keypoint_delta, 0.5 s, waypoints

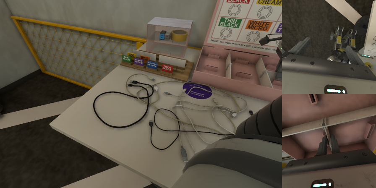R 580 315 478, 18 98 -9, 43 0 90, 14. L -377 -48 -147, 0 100 0, 77 0 64, 110. Base. Head -40 42. Camera 365, 0 67 74, 100 0 0

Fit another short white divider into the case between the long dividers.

R455440513494502498498502506 B500500500
